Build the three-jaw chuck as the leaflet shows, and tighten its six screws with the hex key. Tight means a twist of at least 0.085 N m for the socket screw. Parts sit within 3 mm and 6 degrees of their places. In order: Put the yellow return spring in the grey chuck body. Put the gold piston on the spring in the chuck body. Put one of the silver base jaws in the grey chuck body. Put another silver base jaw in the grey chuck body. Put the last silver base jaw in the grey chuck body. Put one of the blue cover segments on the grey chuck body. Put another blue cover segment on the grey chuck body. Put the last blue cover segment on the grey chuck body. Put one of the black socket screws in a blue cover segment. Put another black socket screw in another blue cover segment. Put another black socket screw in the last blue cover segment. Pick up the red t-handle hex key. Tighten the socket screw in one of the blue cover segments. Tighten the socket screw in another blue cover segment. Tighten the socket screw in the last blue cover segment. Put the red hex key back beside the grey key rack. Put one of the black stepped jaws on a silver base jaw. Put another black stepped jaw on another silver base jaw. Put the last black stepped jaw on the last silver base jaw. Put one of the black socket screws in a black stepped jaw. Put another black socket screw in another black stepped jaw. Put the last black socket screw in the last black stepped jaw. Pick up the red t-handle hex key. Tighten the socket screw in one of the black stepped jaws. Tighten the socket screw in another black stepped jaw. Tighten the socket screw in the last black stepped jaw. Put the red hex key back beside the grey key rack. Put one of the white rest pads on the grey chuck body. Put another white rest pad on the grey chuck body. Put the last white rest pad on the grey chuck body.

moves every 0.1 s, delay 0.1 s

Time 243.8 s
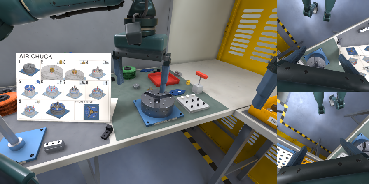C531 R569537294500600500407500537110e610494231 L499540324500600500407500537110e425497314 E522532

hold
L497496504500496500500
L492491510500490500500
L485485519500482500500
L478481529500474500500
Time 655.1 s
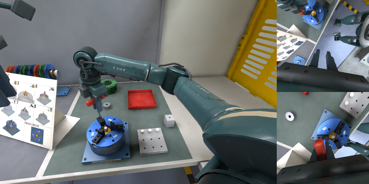C534 R455589348500600499560499420018e528550343 L436535297500600500537500407022e399490232 E463534

R500497500
R500495500500502500500
R500494500500496500500e501490501
R500497500500475500500e502485502
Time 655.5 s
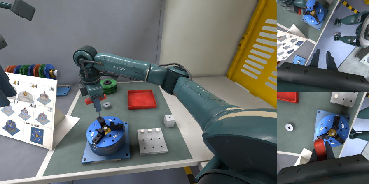C534 R455588348500600499550499413018e528550343 L436535297500600500537500407022e399490231 E463534

R500499500500453500500
R500500500500442500500
R500499500500440501500
R500500500500439501500
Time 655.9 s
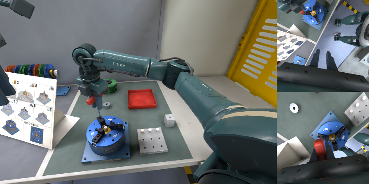C534 R455586348501600498593499463018e529545343 L436534297500600500537500407022e399490231 E463534

R500500500500440501500
R500500500500440500500
R500500499500439500500
R500500499500439500500
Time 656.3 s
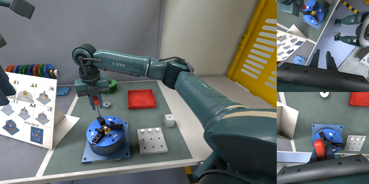C534 R455586348501600498588500547018e529544343 L436534297500600500537500407022e399490231 E463534

R500500500500439501500
R500500500500439501500
R500500500500439500500
R500500500500440500500
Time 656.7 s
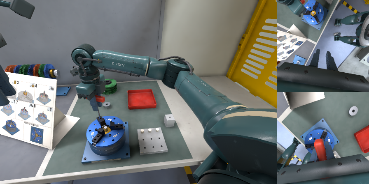C534 R455587348502600499508501600018e528543343 L436534297500600500537500407022e399490231 E463534

R500500500499440500500
R501500500499440500500
R501500500500439500500
R500500500500439501500
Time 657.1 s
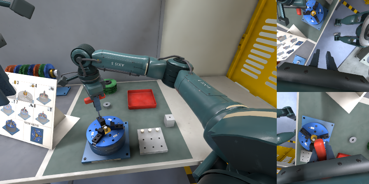C534 R456587348502600499428502570018e528543343 L436534297500600500537500407022e399490231 E463534

R500500500500439501500
R500500500500439500500
R500500500500440500500
R500499500499440500500
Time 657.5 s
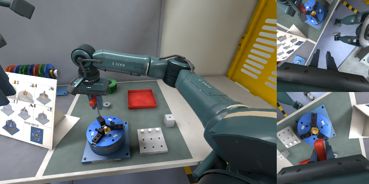C534 R455587348501600500401501490018e529542343 L436534297500600500537500407022e399490231 E463534

R500499501499439500500
R500500501500439500500
R500500500500443501500
R500501500500463500500
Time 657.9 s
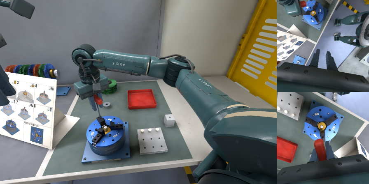C534 R456587348501600500443500418018e529542343 L436534297500600500537500407022e399490231 E463534

R500503500500486500500
R500504500e502499500
R500504500e501499500
R500503500500500500500e501500500
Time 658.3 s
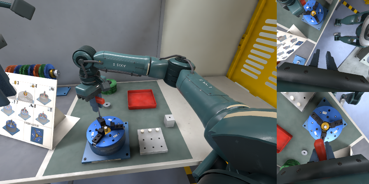C534 R455588348500600500454500411018e530543343 L436535297500600500537500407022e399491231 E463534

hold
hold
hold
R500500500500522500500
R500500500500545500500
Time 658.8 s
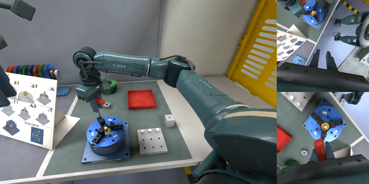C534 R455589348500600500452500412018e530543343 L436535297500600500537500407022e399490232 E463534

R500501499500556499500
R500501499500555499500
R501501499500555500500
R501501499500556500500
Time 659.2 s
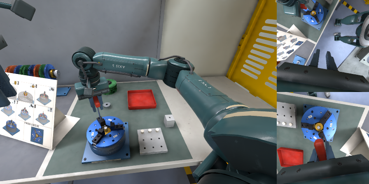C534 R456589348502600501404502472018e529543343 L436535297500600500537500407022e399490231 E463534

R500501499499556500500
R500501499499556500500
R500501499500557500500
R499501499500556500500
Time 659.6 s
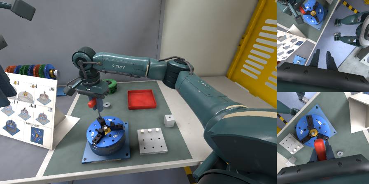C534 R456589348502600500414502551018e529544343 L436535297500600500537500407022e399490231 E463534

R499501499499556500500
R499501499499555500500
R499501499500556500500
R499501499500556500500
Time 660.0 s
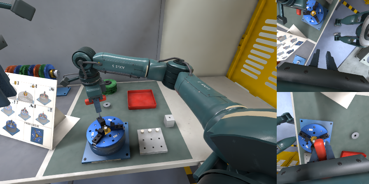C534 R456589348502600499477502597018e528545343 L436535297500600500537500407022e399490231 E463534

R499501500500557500500
R499501500500555500500
R499501500500556500500
R499501500500557500500
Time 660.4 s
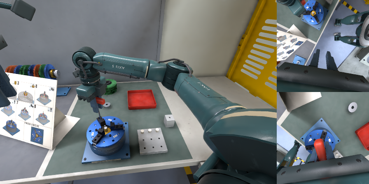C534 R456589348502600498555500583018e528546343 L436535297500600500537500407022e399490232 E463534

R499501500500556500500
R499501500500556500500
R499501500500556500500
R499501501500556500500
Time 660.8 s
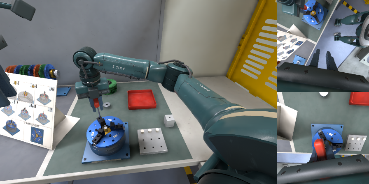C534 R456589348501600498596499527018e528547343 L436535297500600500537500407022e399490232 E463534

R499501501500556500500
R500501501500557500500
R500501501501555500500e501500500
R500501500501552500500
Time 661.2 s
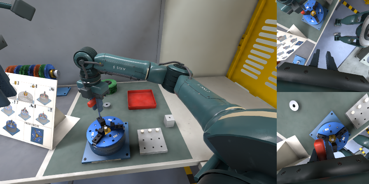C534 R455589348500600498586499448018e529548343 L436535297500600500537500407022e399490232 E463534

R500499500500534500500
R500497501
R500496501
R500495500500496500500
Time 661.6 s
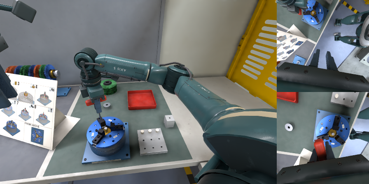C534 R456590348500600499550499414018e529549343 L436536297500600500537500407022e399490231 E463534

R500496500501476500500
R499498500500453500500
R499500500500441500500
R500500499500439500500
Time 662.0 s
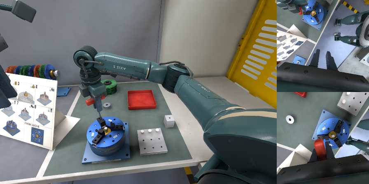C534 R455588348500600498583499444018e529547343 L436536297500600500537500407022e399490232 E463534

R500500499500439501500
R500499500500440501500
R500500500500439501500
R500500500500439500500
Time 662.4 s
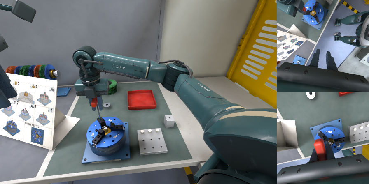C534 R455588348501600498596500527018e528546343 L436536297500600500537500407022e399490232 E463534

R500500500500439500500
R500500500500439500500
R500500500500439501500
R500500500499440501500
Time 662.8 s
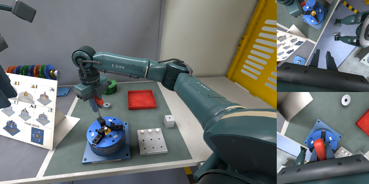C534 R455588348502600498540501592018e528545343 L436536297500600500537500407022e399490232 E463534

R501500500499439500500
R500500500500439500500
R500500500500439501500
R500499500500440501500
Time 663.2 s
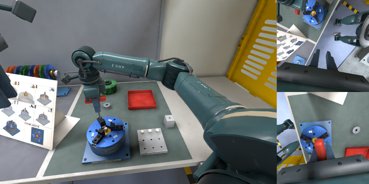C534 R456588348502600499465502593018e528545343 L436536297500600500537500407022e399490232 E463534

R501499500500440500500
R500500500500439500500
R500500500500439500500
R500500501500439500500
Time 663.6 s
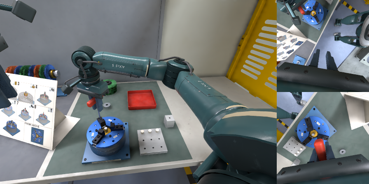C534 R455588348502600500402502522018e529544343 L436536297500600500537500407022e399490232 E463534

R500500501500440500500
R500500500499439500500
R500499500499439500500
R500500500500443501500
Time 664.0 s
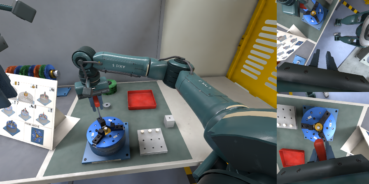C534 R456588348501600500415501448018e529543343 L436536297500600500537500407022e399490232 E463534

R500502500500464501500
R500503500500486500500
R500504500
R500504500
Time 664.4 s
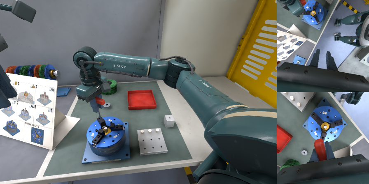C534 R455589348500600500454500411018e530544343 L436536297500600500537500407022e399490232 E463534

hold
hold
R500501500500522500500
R500501500500545499500
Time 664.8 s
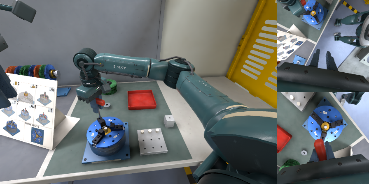C534 R455590348500600500454500411018e530544343 L436536297500600500537500407022e399490232 E463534

R500501499500556499500
R500501499500556500500
R500501499500555500500
R500501499500555500500
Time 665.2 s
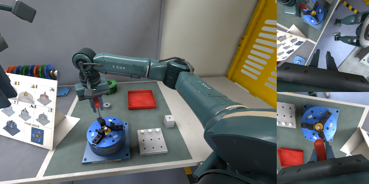C534 R456590348502600501407502464018e529544343 L436536297500600500537500407022e399490232 E463534

R500501499500555500500
R500501499500556500500
R500501499499556500500
R500501499499557500500
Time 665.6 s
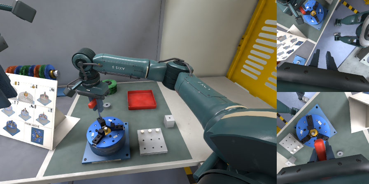C534 R456590348503600500414502551018e528545343 L436536297500600500537500407022e399490232 E463534

R499501499500556500500
R499501499500556500500
R499501499500556500500
R499501499500556500500e501501500
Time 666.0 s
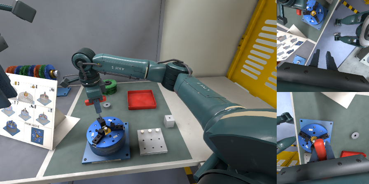C534 R456590348503600499468502595018e528546343 L436536297500600500537500407022e399490232 E463534

R499501500500556500500
R499501500500556501500
R499501500500556501500
R499501500500556501500
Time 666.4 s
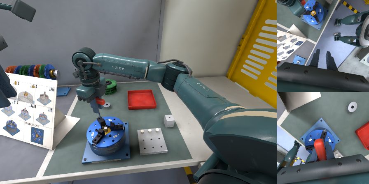C534 R456589348503600498547500588018e528546343 L436535297500600500537500407022e399490232 E463534

R499501500500556500500
R499501500500556500500
R499501500500555500500
R499501501500556500500
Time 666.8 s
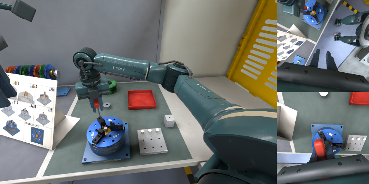C534 R456589348501600498596499527018e528548343 L436535297500600500537500407022e399490232 E463534

R499501501500557500500
R499501501500556500500
R500501500501556500500
R500501500501552500500
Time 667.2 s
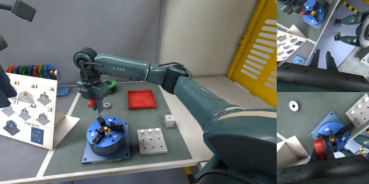C534 R455590348500600498580499440018e528549343 L436535297500600500537500407022e399490232 E463534

R500500501500533500500
R500498501500513500500
R500496500
R500495500500496500500
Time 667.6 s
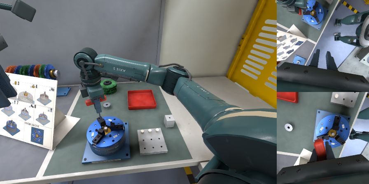C534 R455590348500600499550499413018e529550343 L436535297500600500537500407022e399490231 E463534

R500496500500475500500
R500499500500453500500
R500500500500442501500
R500500500500441501500
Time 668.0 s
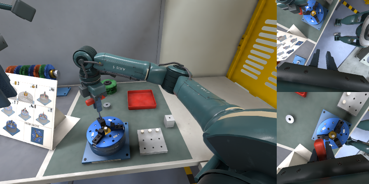C534 R455588348501600499583499444018e528548343 L436535297500600500537500407022e399490231 E463534

R500499500500439501500
R500499500500440500500
R500500500500439500500
R500500500500439500500
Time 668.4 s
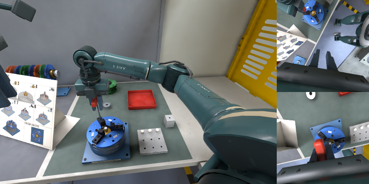C534 R455588348501600498596500527018e528547343 L436535297500600500537500407022e399490232 E463534

R500500500500439500500
R500500500500439500500
R500500500499440501500
R500500500499439501500
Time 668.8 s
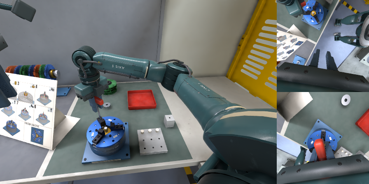C534 R455588348502600499550500587018e528546343 L436535297500600500537500407022e399490232 E463534

R500500500500439500500
R500500500500439500500
R500499500500439500500
R501500500499439501500
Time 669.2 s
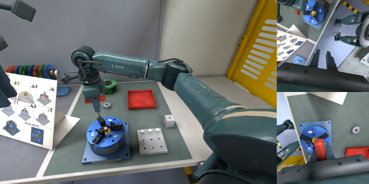C534 R455588348503600499465502594018e528545343 L436535297500600500537500407022e399490232 E463534

R501500500499439501500
R500500500500440500500
R499500500500439500500
R499500500500438500500
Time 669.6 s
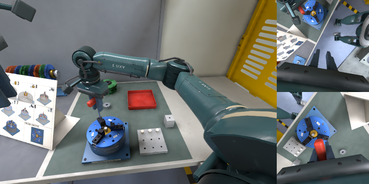C534 R456588348502600500403502523018e528544343 L436535297500600500537500407022e399490231 E463534

R500499500500439501500
R501499500500440501500
R500500500500440500500
R500501500500443500500
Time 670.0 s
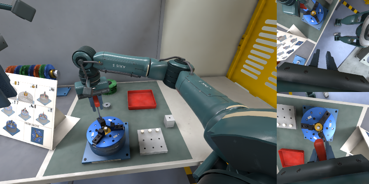C534 R456588348501600500415501448018e529544343 L436535297500600500537500407022e399490232 E463534

R500502500500463500500
R500503500500486500500
R500503500
R500504500
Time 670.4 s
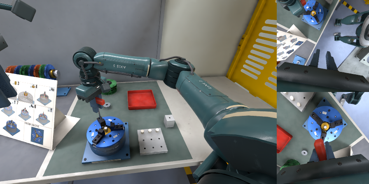C534 R455589348500600500454500411018e530544343 L436535297500600500537500407022e399490232 E463534

hold
hold
R500501500499522500500
R500501500500545500500
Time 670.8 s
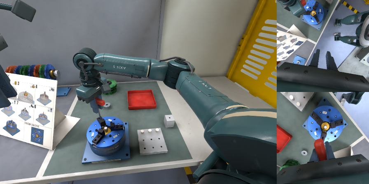C534 R455590348500600501454501411018e529544343 L436535297500600500537500407022e399490232 E463534

R500501500500555500500
R500501499500557500500
R500501499500556500500
R500501499500556500500
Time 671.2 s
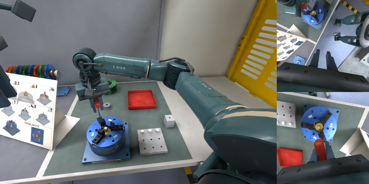C534 R456590348501600501404502473018e529545343 L436535297500600500537500407022e399490232 E463534

R500501499499555500500
R500501499499557500500
R500501499499556500500
R499501499500556500500e499500500
